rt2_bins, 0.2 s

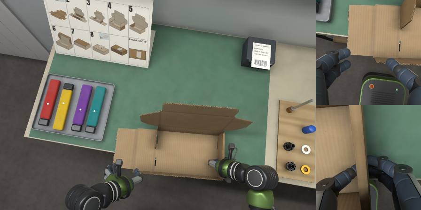R 583 -120 789, 22 -1 -98, 11 -99 4, 3, tips 0 -16 144, 12 5 145, -12 5 146. L 484 233 876, 39 3 -92, 6 -100 -1, 61, tips 0 40 145, 12 -39 146, -12 -38 147. Base. Camera 509 127 1760, 25 4 -97, 18 -98 1

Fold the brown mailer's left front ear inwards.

0 128 128 128 128 128 128 255 128 128 128 128 128 128 128 128 128 119 126 112 127 132 128 132 128 128 128 128 128 128 128 128 128 128 128 128
